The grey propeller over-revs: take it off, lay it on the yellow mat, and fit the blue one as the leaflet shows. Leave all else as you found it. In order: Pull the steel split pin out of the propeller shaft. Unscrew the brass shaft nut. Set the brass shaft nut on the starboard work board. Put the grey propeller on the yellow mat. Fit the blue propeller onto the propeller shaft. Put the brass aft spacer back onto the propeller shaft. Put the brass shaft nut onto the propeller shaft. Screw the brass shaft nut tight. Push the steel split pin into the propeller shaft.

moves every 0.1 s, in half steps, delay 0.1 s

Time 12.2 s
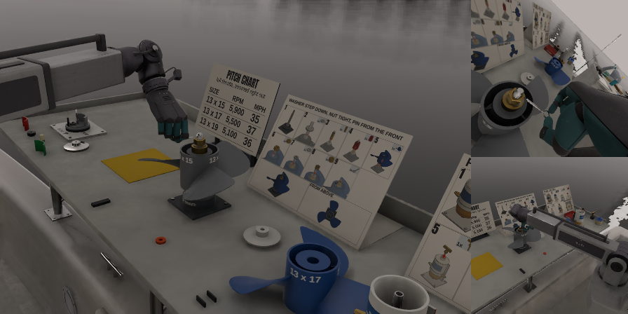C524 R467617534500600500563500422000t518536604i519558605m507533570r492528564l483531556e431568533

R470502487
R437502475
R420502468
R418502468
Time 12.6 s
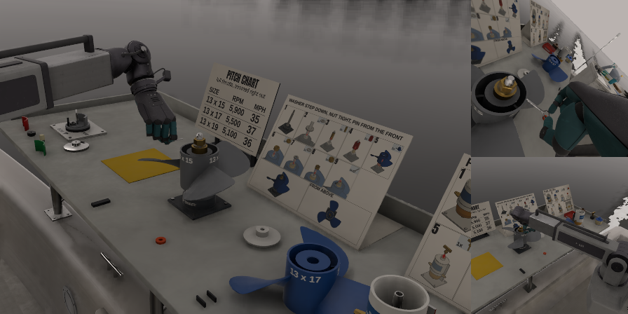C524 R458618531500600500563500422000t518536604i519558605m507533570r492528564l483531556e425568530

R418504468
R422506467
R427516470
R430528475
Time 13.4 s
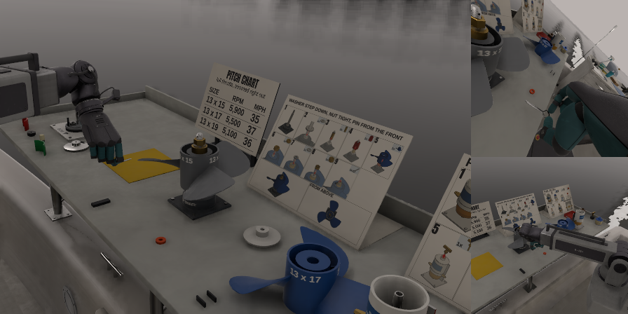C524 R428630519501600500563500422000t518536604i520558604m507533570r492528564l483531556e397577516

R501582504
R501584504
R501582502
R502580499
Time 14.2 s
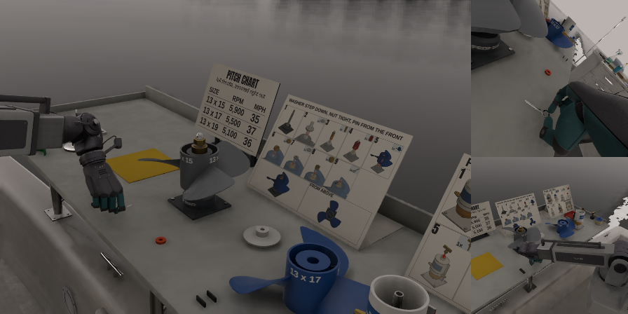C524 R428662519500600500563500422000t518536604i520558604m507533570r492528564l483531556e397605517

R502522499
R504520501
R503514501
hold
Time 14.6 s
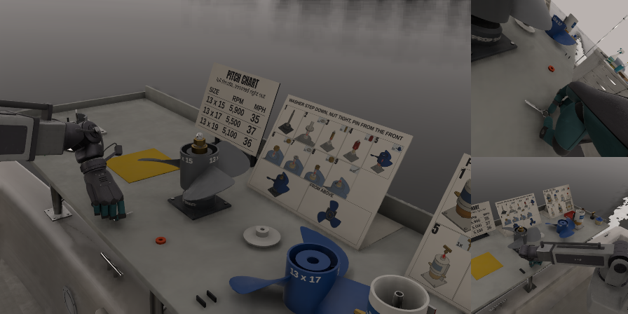C524 R428667519500600500563500422000t518536604i520558604m507533570r492528564l483531556e397609517

R502500499
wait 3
R503500501
hold
R503500501
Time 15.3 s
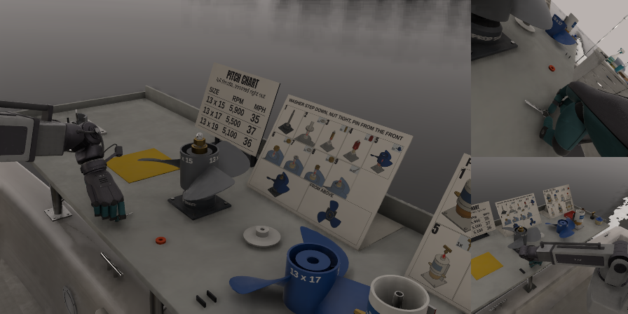C524 R428667519500600500563500422000t518536604i520558604m507533570r492528564l483531556e397609517

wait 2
Rt500502499i500494497r500500499
Rt500501500i500498499
Rt500499500i500501500r499500500
Rr499500500
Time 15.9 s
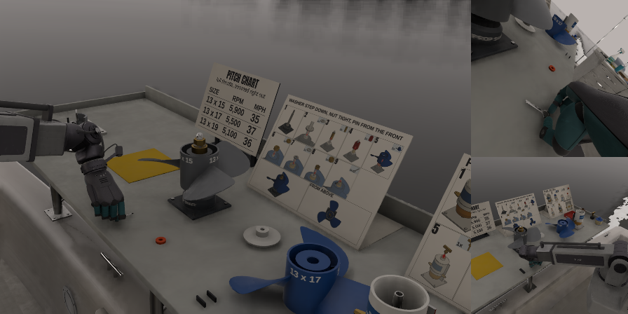C524 R428667519500600500563500422000t518535605i519558604m507533570r492528564l483531556e397609517

Rt500499499i500502500r500500499
Rt500496500i499504501m500501507r500500503l500500506
Rt500494500i499507501m499501511r500501509l500500505
Rt500491501i498509501m499502511l499500507
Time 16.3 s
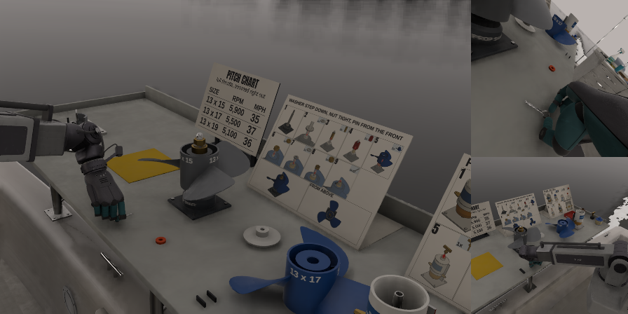C524 R428667519500600500563500422000t518534604i519560604m507533571r492528565l483531557e397609517

Rt500494500i499508501m499503508l500499506
Ri499504500m500502506r499502506l500501508
Rm500501503l500502506
Rm500501502r500501503l500501502
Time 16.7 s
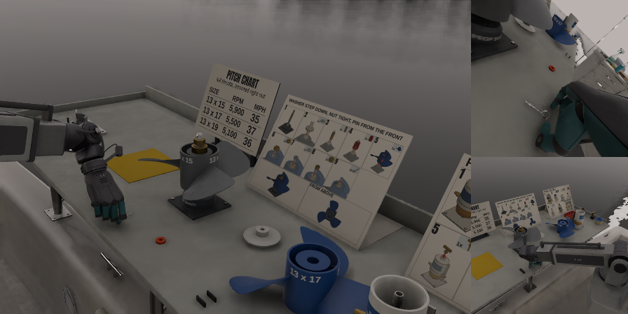C524 R428667519500600500563500422012t518525604i518570606m506536584r492530574l482531566e397609517

Rm500501502r500501501l500501502
hold
hold
R501474502l500500501
R502444499l500500501
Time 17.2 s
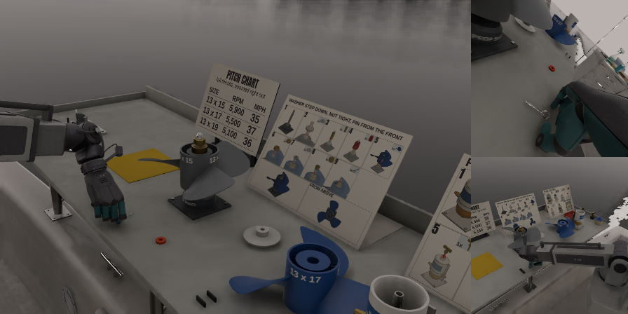C524 R428667519500600500563500422013t518525604i517570605m506536587r491532578l482532570e397609517

R502426499
R503416501
R503408503
R506402504
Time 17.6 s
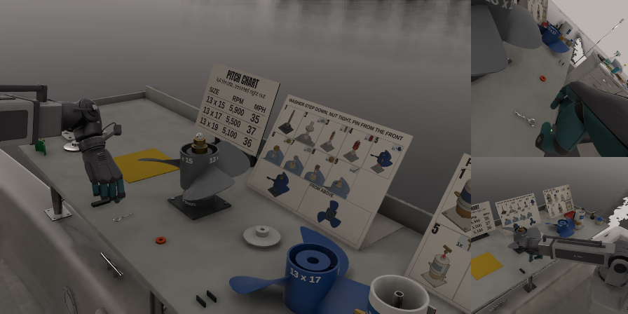C524 R428650519500600501563500422013t518525604i517570605m506536587r491532578l482532570e397597517

R505398503
R502398499
R502396499
R508396504
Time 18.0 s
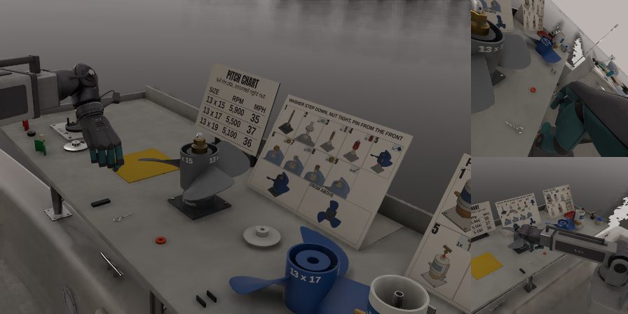C524 R429628520500600501563500422013t518525604i517570605m506536587r491532578l482532570e397579516

R525408513500494500500
R547426522500488500500
R572454533498480501500
R590474544500474500500
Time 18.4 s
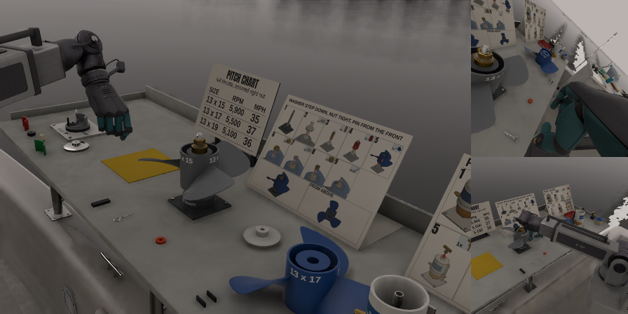C524 R435609523500600501568501426013t518525604i517570605m506536587r491532578l482532570e401563518

R596492548500472500500
R594500549499472498500
R595504551501472497500
R597506550501474497500
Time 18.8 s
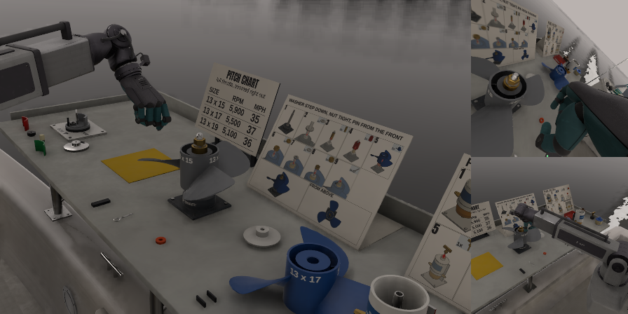C524 R455608533499600500581500442013t518525604i517570605m506536587r491532578l482532570e416560525

R595508551502474499500
R590508548502474499500
R581506540501476497500
R565504531501480497500
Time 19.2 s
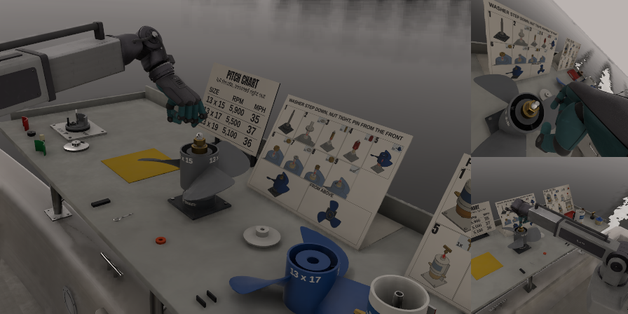C524 R475609543499600500591501458013t518525604i517570605m506536587r491532578l482532570e432561531

R537502517
hold
hold
hold
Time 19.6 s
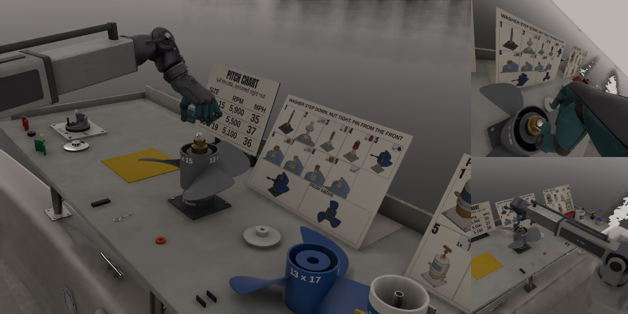C524 R481609546500600500593500464013t518525604i517570605m506536587r491532578l482532570e439561533

R503500501
Rt500497503i499504505
Rt502489511i498515512
Rt501477516i498526513
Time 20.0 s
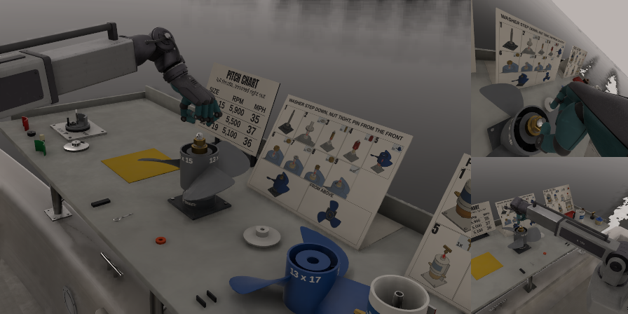C524 R482609546500600500593500464016t518524606i517573609m506536587r491532578l482532570e439561533

Rt499472513i499527507
Rt497476506
Rt499486502i501508499
hold
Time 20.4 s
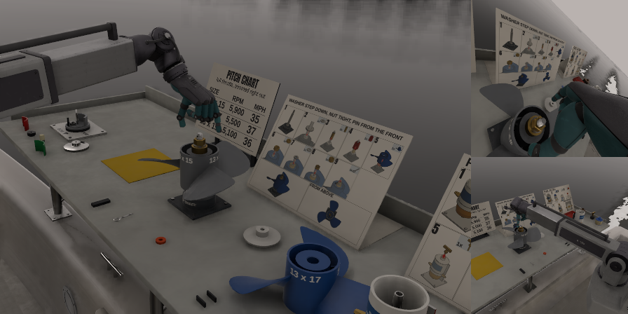C524 R482609546500600500593500464061t517494622i515602619m506537587r491532578l482532570e439561533

Rt499498500i500501500
Rt498502500i500499501
R500504500t498506500i500495502
R499506498t499509500i500492502
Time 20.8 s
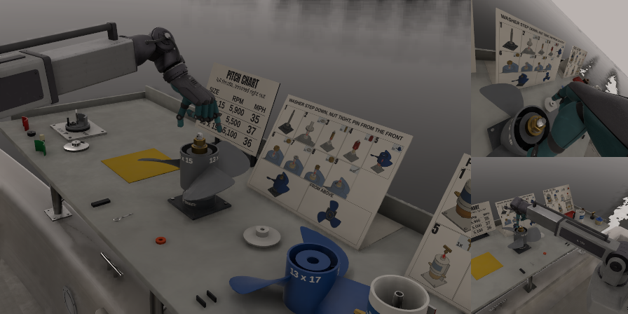C524 R482609546500600500593500464063t516491622i516603619m506537587r491532578l482532570e439561533

R501508497t499511500i499491503
R502508499t499511500i499491502
R500508500t500511500i500493502
R500508500t500510500i500492501
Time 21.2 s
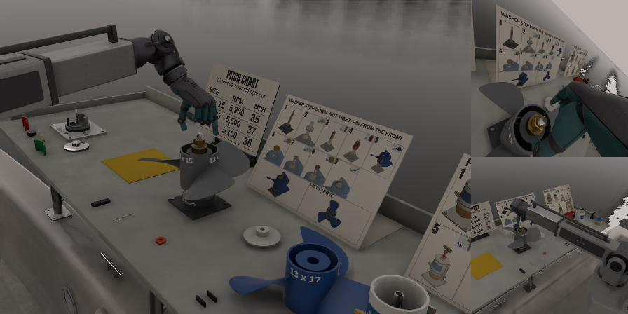C524 R481611546500600500593500464045t515504622i515592622m506537587r491532578l482532570e439563533

R500508500t500508500i500491501
R500508500t500506500i500490501
R500508500t500504500i500491501
R502508499t500504500i500495500
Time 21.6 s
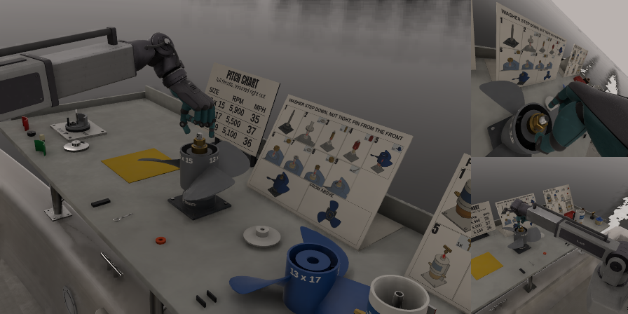C524 R481613546500600500593500464030t515514622i515581623m506537587r491532578l482532570e438564533

R503510501t500505500i500496500
R503510501t500506500i500496500
R503510501t500501499i500499500m500499499r500499499
R502510499t500496500i499498500m500499500
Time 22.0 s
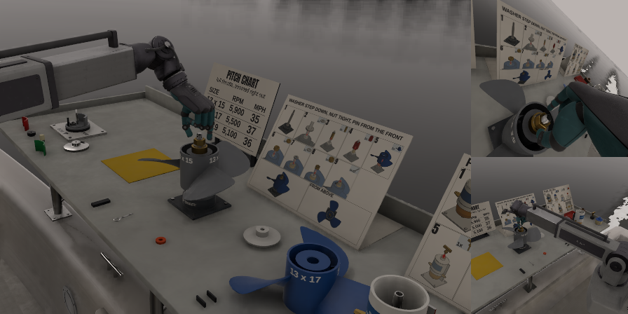C524 R481615546500600500593500464021t515520622i515575623m506537587r491532578l482532570e439566533

R502514499t500498500i500498500m500500501
R500516500t500503500m500500501
Ri500501500
Rt500504500i500500499
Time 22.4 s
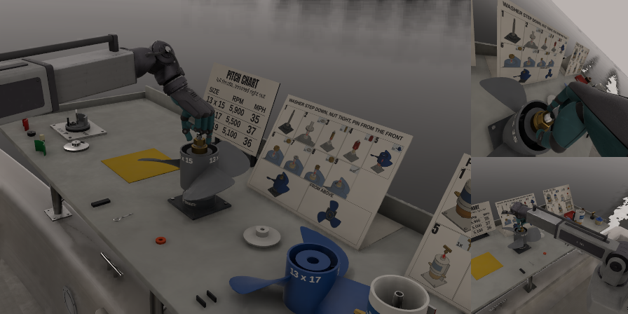C524 R481618546500600500593500464020t515519622i515573623m506536587r491531578l482532570e439568533

hold
Ri500499500
Rt500501500
Rt500504500i500496500
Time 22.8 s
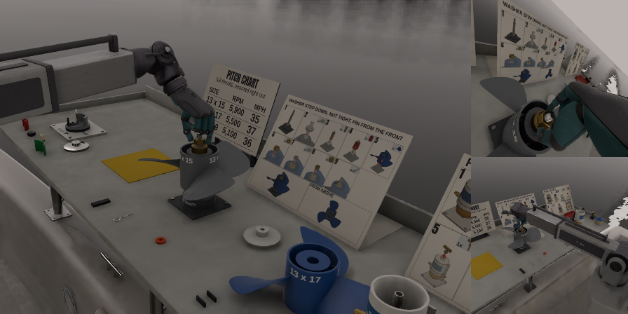C524 R481618546500600500593500464017t515522622i515573623m506536587r491531578l482532570e439568533

Rt500508500i500493500
Rt500505500i500493500
Rt500505500
Rt500501500i500499500
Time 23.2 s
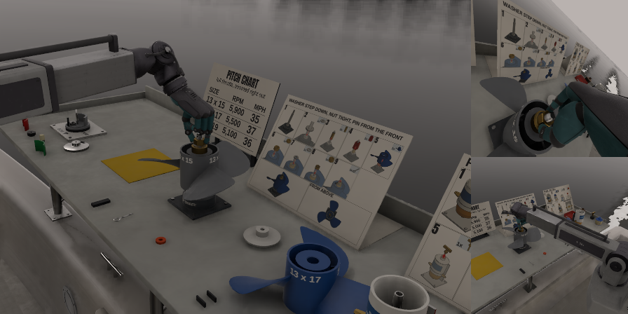C524 R481618546500600500593500464009t515528622i515567623m506536587r491531578l482532570e439568533

Rt501514495i502486497m500500498r500500498l501500499
Rt503527488i505472491m500498496r500499496l501499496
Rt505535482i507462485m500498496l502499496
Rm500498496r500499496l502499496
Rm500498496r500499496l502500496
Rt505533483m500498496r500499496l501499496
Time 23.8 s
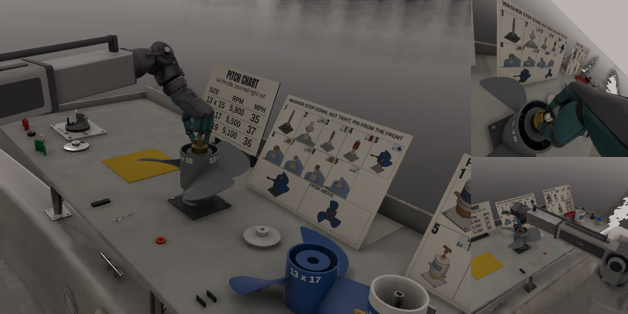C524 R481618546500600500593500464004t515530621i517566623m506534583r492530575l483531566e439569533

Rm500499496r500499496l501499496
R501500497500496500500t506532484i506465486m500499496r500499496l500499496
R501500497500476500500t506531485i505467487m501499496r500499496
R501502497500456500500t506529486i505468488m501499496r500499496
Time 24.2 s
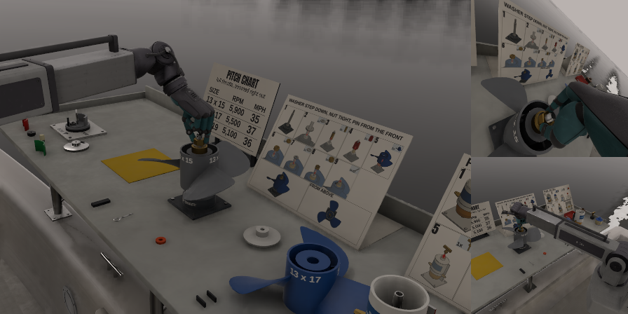C524 R481618546500600500594500465004t514530621i516566623m506532578r492529570l484530560e439569533

R501502497500446500500i505469489m500499496r500500496l500501499
R499502498500440500500t502530486i505467488m500500497r500500496
R500502500501422502500t499531485i506466487m500500497l500501499
R501502502503402501500t497532484i507463485r500500497
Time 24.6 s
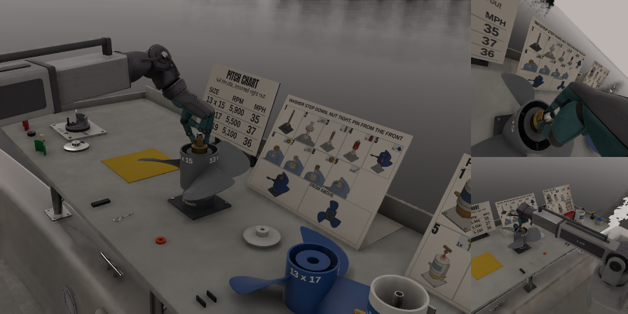C524 R481618545500600500600500502003t522531621i515566623m507531573r492528566l483530558e437569523

R501502502502394499500t494531485m500501498
R501502502502392499500m500501498
R503504501502390499500i507462484r500501498
R503504501503390501500t499530485i506464486
